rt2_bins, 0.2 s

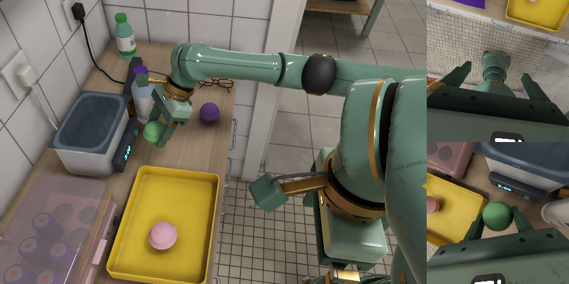R 714 -271 945, 40 28 -87, 57 -82 0, 58. L 409 51 1154, 0 0 -100, 0 -100 0, 110. Camera 528 218 1527, 6 -64 -77, -99 -12 3

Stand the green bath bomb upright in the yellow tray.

0 122 140 128 127 127 118 152 128 128 128 128 128 128 0
